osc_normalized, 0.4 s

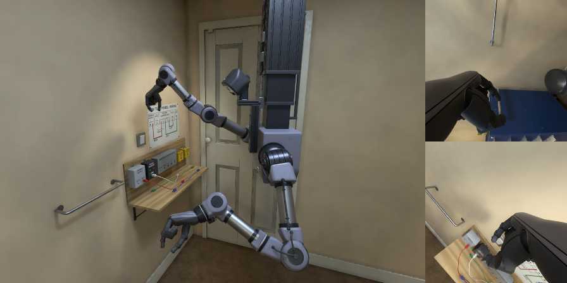R 639 -171 1410, -11 -12 -99, 98 -17 -9, 16, tips 15 25 125, 22 68 125, 5 44 74, -11 40 66, -27 38 59. L 459 442 996, 38 65 -66, -92 32 -22, 16, tips 15 -25 124, 22 -68 126, 5 -43 74, -11 -40 66, -27 -38 59. Base. Camera 295 1108 1532, 1 -97 -24, -100 -1 0

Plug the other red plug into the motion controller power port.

[0.188, -0.452, -0.816, -0.234, 0.168, -0.183, 0.67, 0.000, 0.000, 0.000, 0.000, 0.000, 0.000, 0.000, 0.000, 0.000, 0.000, 0.000, 0.000, 0.000, 0.000, 0.000, 0.000, 0.000, 0.000, 0.000, 0.000, 0.000, 0.67, 0.000, 0.000, 0.000, 0.000, 0.000, 0.000, 0.000, 0.000, 0.000, 0.000, 0.000, 0.000, 0.000, 0.000, 0.000, 0.000, 0.000, 0.000]
